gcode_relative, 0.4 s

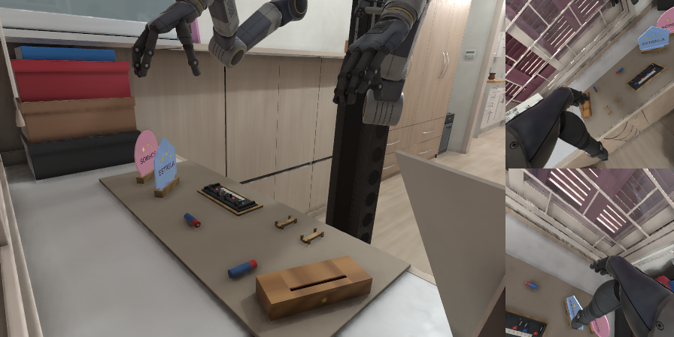R 612 34 314, 0 0 -100, 100 0 0, 96, tips 15 -12 123, 21 106 124, 4 106 125, -13 107 122, -28 104 102. L 337 309 274, 0 0 -100, -100 0 0, 96, tips 15 12 123, 21 -106 124, 4 -106 125, -13 -107 122, -28 -104 102. Base. Camera 851 685 328, -54 -78 -32, -82 57 2

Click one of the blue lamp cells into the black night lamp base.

T1 G91 G1 X-0.2 Y1.5 Z0.1 A-0.1 B0.1 C0.0 S96.0
T2 G91 G1 X-0.3 Y1.1 Z-0.5 A-0.1 B0.1 C0.0 S96.0
M100 (base) 52.7 93.2 0.0
